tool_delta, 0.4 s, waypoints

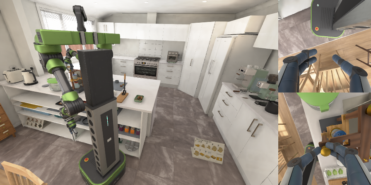R -914 445 1536, 0 100 0, 35 0 94, 15, tips 0 -17 144, 12 11 145, -12 19 147. L -563 835 799, 0 100 0, 78 0 -62, 40, tips 0 29 145, 12 -28 146, -12 -28 146. Base. Camera 1675, 2 44 90, 100 -4 0

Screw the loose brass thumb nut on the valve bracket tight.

R499500504500500501485t500526487i500483493m500473488 L500500500500500500499t500500500i500501500m500501500 B499500500
